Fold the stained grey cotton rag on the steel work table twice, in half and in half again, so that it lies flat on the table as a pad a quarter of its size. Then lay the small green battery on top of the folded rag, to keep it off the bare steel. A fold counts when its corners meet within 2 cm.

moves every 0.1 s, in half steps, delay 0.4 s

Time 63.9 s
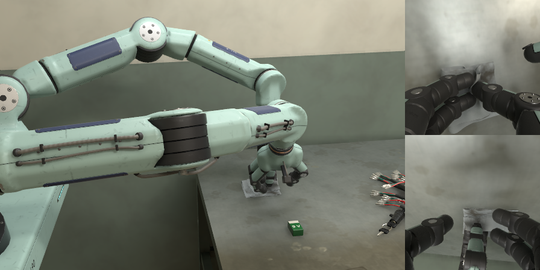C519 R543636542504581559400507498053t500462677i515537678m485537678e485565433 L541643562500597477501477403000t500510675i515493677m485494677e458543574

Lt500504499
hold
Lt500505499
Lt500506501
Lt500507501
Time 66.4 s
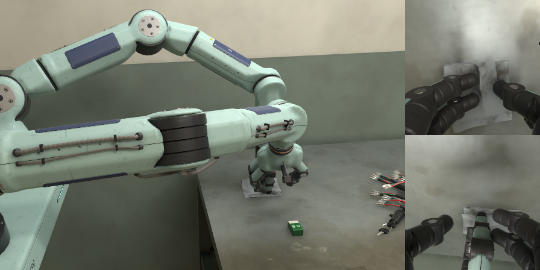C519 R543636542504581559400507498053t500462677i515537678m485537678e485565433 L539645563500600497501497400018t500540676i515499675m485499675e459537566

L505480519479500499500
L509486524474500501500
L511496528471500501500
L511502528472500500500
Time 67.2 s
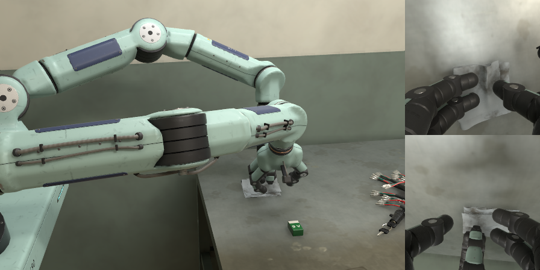C519 R543636542504581559400507498053t500462677i515537678m485537678e485565433 L541641568500597476501476403018t500540676i515499675m485499675e458543574

L500508496512500500500
L499502495522500499500
L500498493526500499500
L500500493525500501500
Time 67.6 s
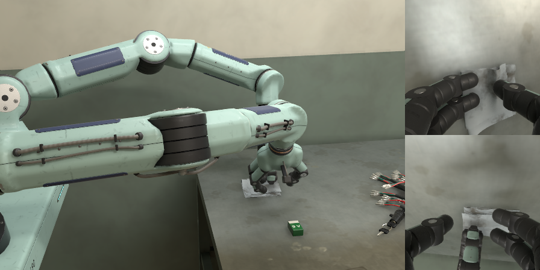C519 R543636542504581559400507498053t500462677i515537678m485537678e485565433 L542645571500595468501468405018t500540676i515499675m485499675e458552577

L501500494523500500500e506476475
L500500496522500499500
L499498497514500499500
hold
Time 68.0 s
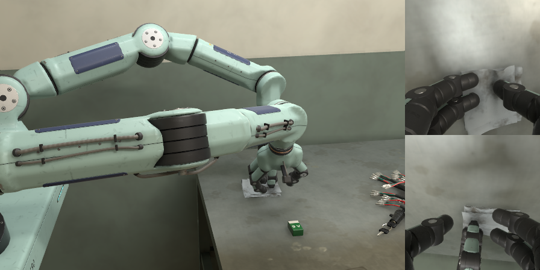C519 R543636542504581559400507498053t500462677i515537678m485537678e485565433 L542645570501598482501482402018t500540676i515499675m485499675e459546574

hold
hold
R492486486 L498488499
R484470469 L496476500502500501500
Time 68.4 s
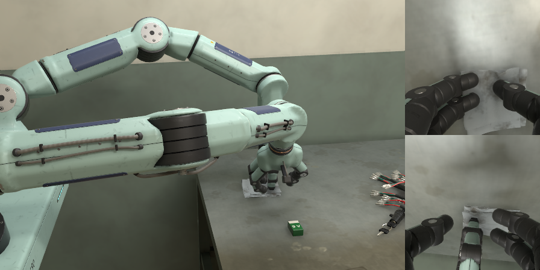C519 R543636542504581559400507498053t500462677i515537678m485537678e485565433 L542645569501600495501495400018t500540676i515499675m485499675e460542569

R478456452 L481472500504500500500
R471452443 L465478500509500501500
R464450432 L452488502512500500500
R454452421 L448494501514500499500
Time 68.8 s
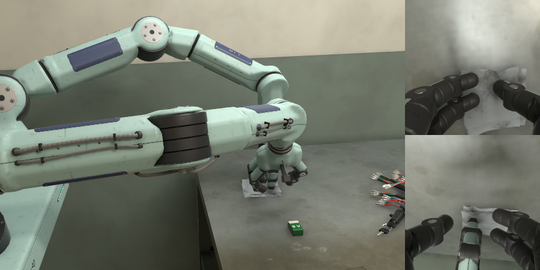C519 R542634540504581559400507498053t500462677i515537678m485537678e485564431 L542644569500600495501495400018t500540676i515499675m485499675e460541569

R448460415 L452504502513500501500
R444470415 L463512503511500502500
R445478413 L480518502
R443480412 L493520500
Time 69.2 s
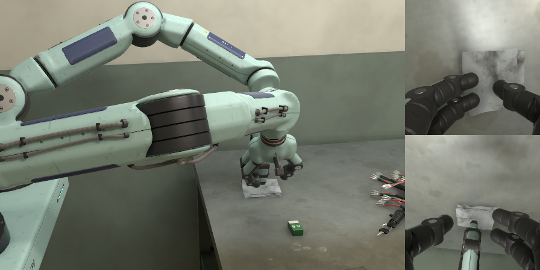C519 R536624527505581559400508498053t500462677i515537678m485537678e485553415 L534640570500600502501502400018t500540676i515499675m485499675e456532569

R443480412 L499516502491500499500
R442480414 L500510504484500500500
R442482414 L500508507481500500500
R443480412 L501508503484500500500
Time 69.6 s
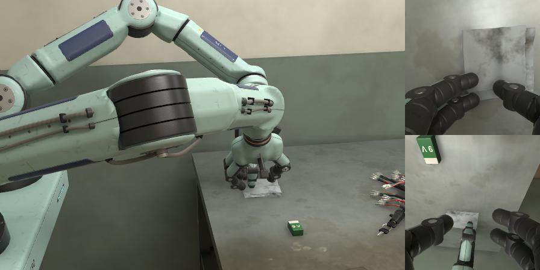C519 R525618508505581559400508499053t500462677i515537678m485537678e480542395 L528643570500600508501508400018t500540676i515499675m485499675e453525568

R446480411e442478418
R444480415e438482421
R446482419 L500502500500500500500
R452484424
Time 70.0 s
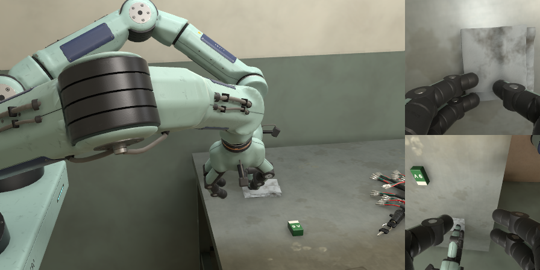C519 R512614490505581559400508498053t500462677i515537678m485537678e470534376 L528645571500600497501497400018t500540676i515499675m485499675e452529573

R460486439
R471488452
R483492474
hold
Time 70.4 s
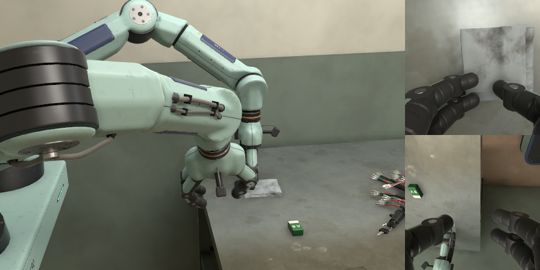C519 R501610472505581559400508498053t500462677i515537678m485537678e457528359 L528645571500600495501495400018t500540676i515499675m485499675e452530575

R500500500
hold
hold
L500484500
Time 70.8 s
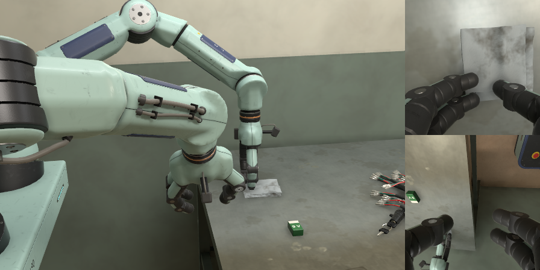C519 R496608463505581559400507498053t500462677i515537678m485537678e447525351 L528645571500600495502495400018t500540676i515499675m485499675e452530575

L502466497
R500500500 L506448490
L509442477503500499500e495474485
L518444462507500500500
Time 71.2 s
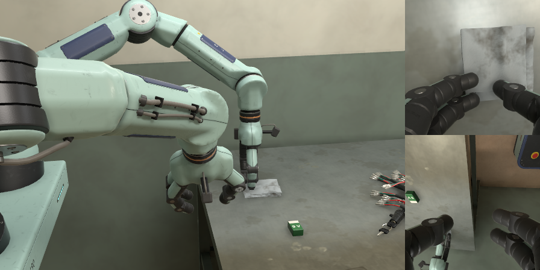C519 R496608463504581559400507498053t500462677i515537678m485537678e447526351 L528645571500600495502495400018t500540676i515499675m485499675e452530575

L522454448509500501500
L522462448511500502500
L518472459509500501500
L511484478
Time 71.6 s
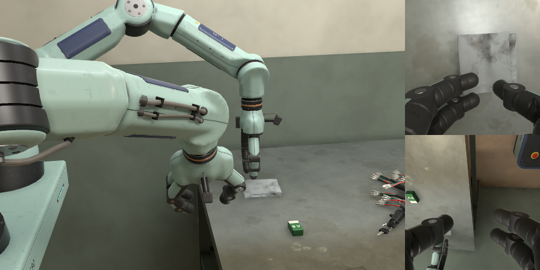C519 R496608463504581559400507498053t500462677i515537678m485537678e447526351 L530635568501600496502496400018t500540676i515499675m485499675e450525573

L502496492
hold
hold
hold
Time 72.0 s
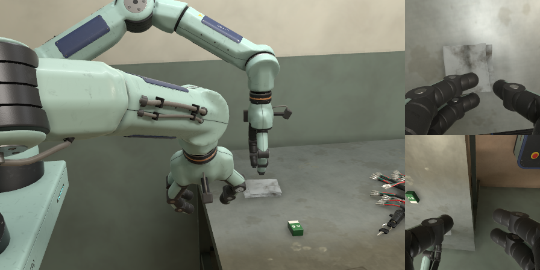C519 R496608463504581559400507498053t500462677i515537678m485537678e447526351 L534627558500600503501503400018t500540676i515499675m485499675e453521564

L505500480500516500500t500488500i500474503m500474503
L510500460500532500500t500492500i500471503
L513498447500538500500t500496500i500473502m500474502
L513498447500538500500t500502500i500486501m500485501
L514498450500538500500
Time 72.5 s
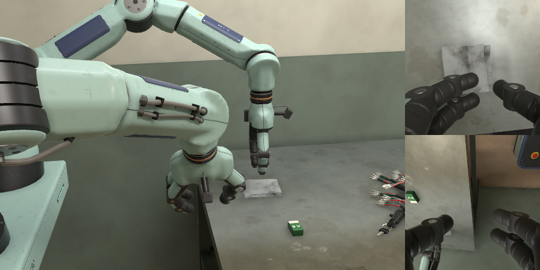C519 R496608463504581559400507498053t500462677i515537678m485537678e447526351 L534627557500600503500503400019t500540676i515498675m485499675e453521563

L514498450500538500500
L513498447500538500500
L513498447500538500500
L512498449500538500500e513514482
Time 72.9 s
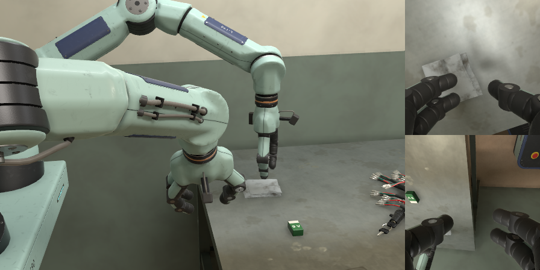C519 R496608463504581559400507498053t500462677i515537678m485537678e447526351 L537627547501600503473503404042t500534676i515469678m485470678e455522559

L512500449500538500500
L514498450500538500500
L513498447499538502500
L515500448500538500500
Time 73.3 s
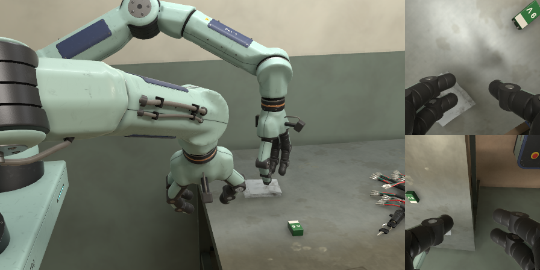C519 R496608463504581559400507498053t500462677i515537678m485537678e447526351 L540627536501600503447503415044t500534676i515468678m485468678e458524554

L514500450500538500500
L512498449498538499500
L513498447498540499500
L512500449500538500500
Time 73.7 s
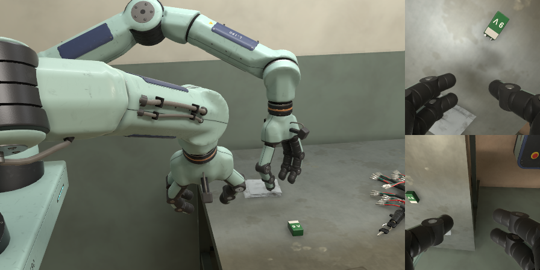C519 R496608463504581559400507498053t500462677i515537678m485537678e447526351 L543626525501600502425502434044t500534676i515468678m485468678e461528549

L514498450500538500500
L512498449500538500500
L512498449500538500500
L513500447500538500500
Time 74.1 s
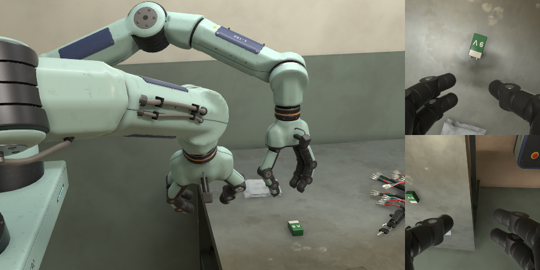C519 R496608463504581559400507498053t500462677i515537678m485537678e447526351 L546626514502600501409502458044t500534676i515468678m485468678e464531543

L513500452500536500500
L509500470500522500500
hold
hold
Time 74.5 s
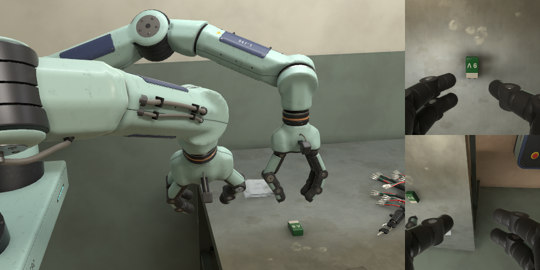C519 R496608463504581559400507498053t500462677i515537678m485537678e447526351 L549626503502600500401502485044t500534676i515468678m485468678e466535535

hold
hold
L497518505498496499500
L496540514500490500500
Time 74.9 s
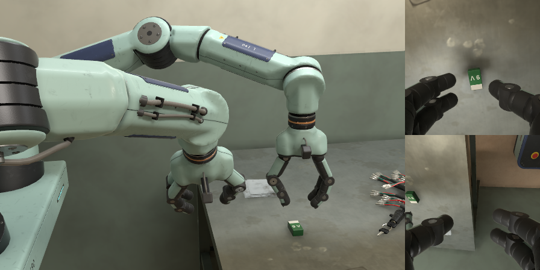C519 R496608463504581559400507498053t500462677i515537678m485537678e447526351 L550626498502600500400502498044t500534676i515468678m485468678e468539529

L496556519500486500500e506522520
L497560517500484500500e506526520
L497554512
L499546506
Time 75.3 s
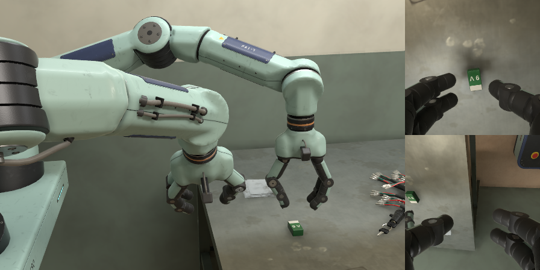C519 R496608463504581559400507498053t500462677i515537678m485537678e447526351 L550628498502600500400502496044t500534676i515468678m485467678e468539530

L499538502
L500530500
L502516501
hold
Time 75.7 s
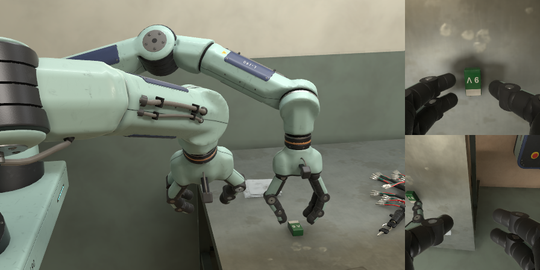C519 R496608463504581559400507498053t500462677i515537678m485537678e447526351 L549640502502600500401502487044t500534676i515468678m485467678e469544533

hold
Lt500499500i500502500m500502500
Lt500495500i500506500m500506500
Lt500492500i500509500m500509500
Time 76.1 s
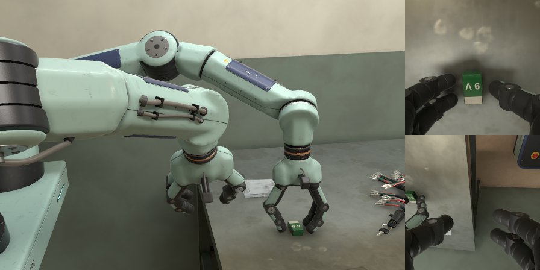C519 R496608463504581559400507498053t500462677i515537678m485537678e447526351 L549645502502600500401502488044t500534676i515468678m485467678e470547533

Lt500489500i500511500m500511500
Lt500489500i500511500m500511500
Lt500494500i500505500m500506500
Lt500499499i500502499m500502499
L500502500t500493497i500505497m500505497
Lt500488495i500509496m500509496
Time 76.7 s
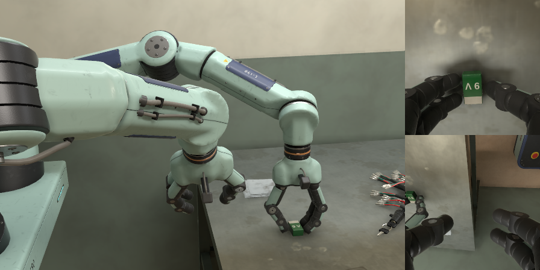C519 R496608463504581559400507498053t500462677i515537678m485537678e447526351 L549645502502600500401502488029t500527676i515476678m485476678e470547533

Lt500486495i500510496m500510496
L500498500
L500482500
L500462500
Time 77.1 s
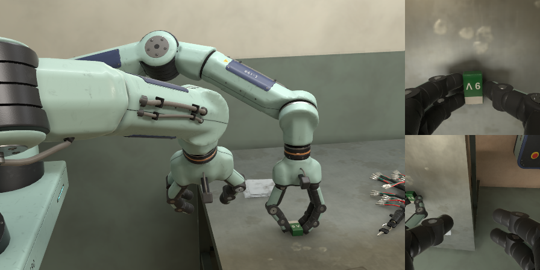C519 R496608463504581559400507498053t500462677i515537678m485537678e447526351 L549645502502600500401502488023t500524676i515479678m485479678e470547533

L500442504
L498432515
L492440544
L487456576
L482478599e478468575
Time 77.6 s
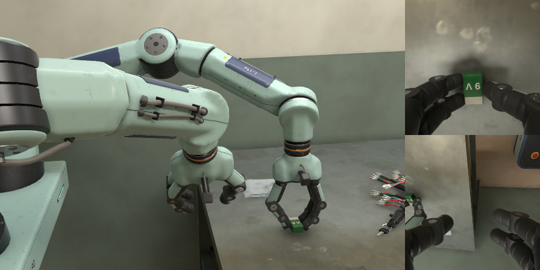C519 R496608463504581559400507498053t500462677i515537678m485537678e447526351 L549642502502600500401502488021t500523676i515480678m485480678e470545534

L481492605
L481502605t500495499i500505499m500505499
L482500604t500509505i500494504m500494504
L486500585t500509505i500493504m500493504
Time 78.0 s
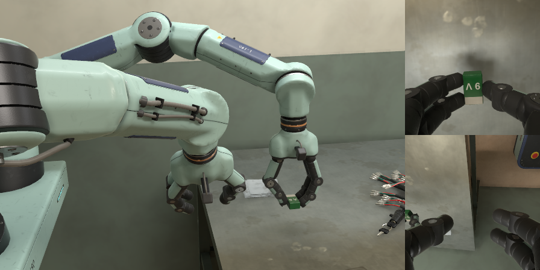C519 R496608463504581559400507498053t500462677i515537678m485537678e447526351 L548630510502600500401502488021t500523676i515480678m485480678e466535540

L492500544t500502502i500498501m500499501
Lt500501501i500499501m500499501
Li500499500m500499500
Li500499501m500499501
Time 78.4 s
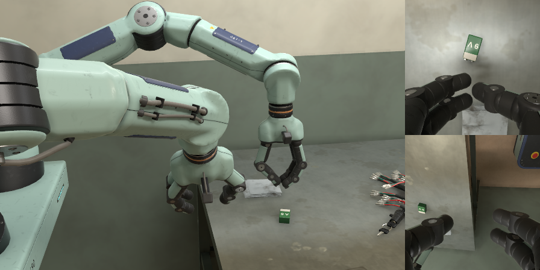C519 R496608463504581559400507498053t500462677i515537678m485537678e447526351 L544629533502600500401502488001t500512673i515488675m485488675e461531555

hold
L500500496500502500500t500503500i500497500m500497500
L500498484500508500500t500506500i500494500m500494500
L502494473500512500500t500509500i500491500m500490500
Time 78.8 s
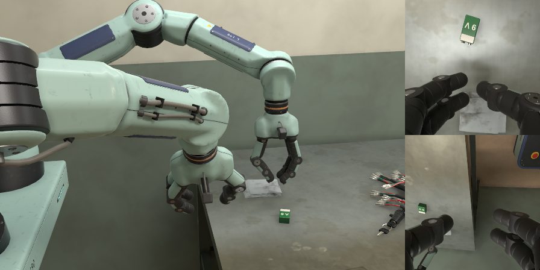C519 R496608463504581559400507498053t500462677i515537678m485537678e447526351 L542629538502600500401502488011t500517676i515484678m485484678e460530558

L503494467500516500500t500511500i500489500m500489500
L504494465500516500500t500511500i500489500m500489500
L503496464500516500500t500507500
L503494464500516500500
